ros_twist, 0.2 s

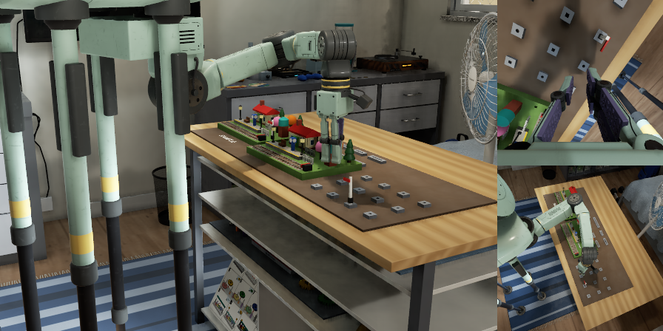R 402 -345 108, -1 -4 -100, -99 -16 2, 20. Base. Camera -673 -1133 478, 68 67 -29, 70 -71 0

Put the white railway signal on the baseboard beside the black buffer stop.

twist: {linear: {x: -0.075, y: -0.158, z: -0.003}, angular: {x: -0.06, y: -0.03, z: -1.32}}
gripper: {position: 0.020}
cmd_vel: {linear: {x: 0.000, y: 0.000}, angular: {z: 0.00}}
